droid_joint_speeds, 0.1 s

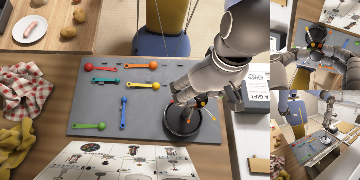R joints 142 -12 -147 76 -26 62 -102, 843 157 1095, 0 1 -100, 36 -93 0, 32, tips 0 -28 159, 15 26 160, -15 26 160. Torso joints 529. Base. Camera 1040 48 1555, -37 -12 -92, -21 98 -5

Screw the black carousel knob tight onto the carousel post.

[-0.03, 0.03, 0.08, -0.03, -0.18, -0.01, -0.13, 0.86, 0.000, 0.000, 0.000, 0.000, 0.000, 0.000, 0.000, 0.000, 0.000, -0.007, 0.000, 0.000, 0.00]
